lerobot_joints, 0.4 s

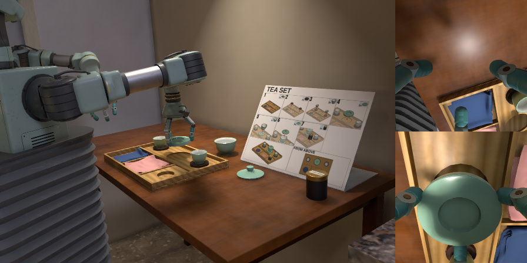R joints 99 34 -106 90 -111 95 80, 548 -190 83, 0 0 -100, -58 81 0, 92, tips 0 -56 147, 47 26 147, -45 25 146. L joints 111 37 -110 100 -106 86 25, 545 179 158, 16 -7 -98, 97 -15 17, 75, tips 0 45 146, 39 -23 146, -39 -23 146. Torso joints 304. Base. Camera -536 -987 442, 82 52 -24, 52 -85 -7
{"right_j1.pos": 98.9, "right_j2.pos": 33.6, "right_j3.pos": -105.8, "right_j4.pos": 89.5, "right_j5.pos": -111.3, "right_j6.pos": 94.7, "right_j7.pos": 80.0, "right_grip.pos": 65, "right_thumb_x.pos": 0.0, "right_thumb_y.pos": -56.5, "right_thumb_z.pos": 146.5, "right_index_x.pos": 46.6, "right_index_y.pos": 26.1, "right_index_z.pos": 146.6, "right_middle_x.pos": -45.2, "right_middle_y.pos": 24.9, "right_middle_z.pos": 146.5, "left_j1.pos": 111.2, "left_j2.pos": 37.1, "left_j3.pos": -110.0, "left_j4.pos": 99.5, "left_j5.pos": -105.7, "left_j6.pos": 86.0, "left_j7.pos": 25.4, "left_grip.pos": 53, "left_thumb_x.pos": 0.0, "left_thumb_y.pos": 45.4, "left_thumb_z.pos": 146.3, "left_index_x.pos": 39.3, "left_index_y.pos": -22.7, "left_index_z.pos": 146.4, "left_middle_x.pos": -39.4, "left_middle_y.pos": -22.6, "left_middle_z.pos": 146.2, "t1.pos": 304.2, "forward.pos": 0.0, "left.pos": 0.0, "turn_left.pos": 0.0}

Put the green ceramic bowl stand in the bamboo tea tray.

{"right_j1.pos": 98.4, "right_j2.pos": 33.7, "right_j3.pos": -105.8, "right_j4.pos": 89.6, "right_j5.pos": -111.5, "right_j6.pos": 94.3, "right_j7.pos": 80.3, "right_grip.pos": 54, "right_thumb_x.pos": 0.0, "right_thumb_y.pos": -43.7, "right_thumb_z.pos": 145.9, "right_index_x.pos": 32.1, "right_index_y.pos": 14.7, "right_index_z.pos": 144.6, "right_middle_x.pos": -31.3, "right_middle_y.pos": 16.0, "right_middle_z.pos": 144.5, "left_j1.pos": 111.1, "left_j2.pos": 37.1, "left_j3.pos": -110.0, "left_j4.pos": 99.5, "left_j5.pos": -105.7, "left_j6.pos": 86.0, "left_j7.pos": 25.4, "left_grip.pos": 53, "left_thumb_x.pos": 0.0, "left_thumb_y.pos": 45.7, "left_thumb_z.pos": 146.3, "left_index_x.pos": 39.5, "left_index_y.pos": -23.0, "left_index_z.pos": 146.5, "left_middle_x.pos": -40.2, "left_middle_y.pos": -22.4, "left_middle_z.pos": 146.2, "t1.pos": 304.2, "forward.pos": 0.0, "left.pos": -0.1, "turn_left.pos": 0.0}
